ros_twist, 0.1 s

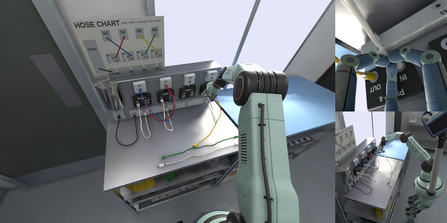R 678 -268 140, 49 2 -87, 74 51 43, 2, tips 0 -11 134, 14 -4 133, -1 2 131. Base. Head -15 45. Camera 46 189 696, 69 -18 -70, -26 -97 0

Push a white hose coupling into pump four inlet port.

twist: {linear: {x: -0.003, y: 0.003, z: 0.011}, angular: {x: 0.00, y: 0.00, z: 0.00}}
gripper: {position: 0.000}
thumb: {thumb_x: 0.000, thumb_y: 0.000, thumb_z: 0.000}
index: {index_x: 0.000, index_y: 0.000, index_z: 0.000}
middle: {middle_x: 0.000, middle_y: 0.000, middle_z: 0.000}
cmd_vel: {linear: {x: 0.000, y: 0.000}, angular: {z: 0.00}}
head: {pan: 0.00, tilt: 0.00}
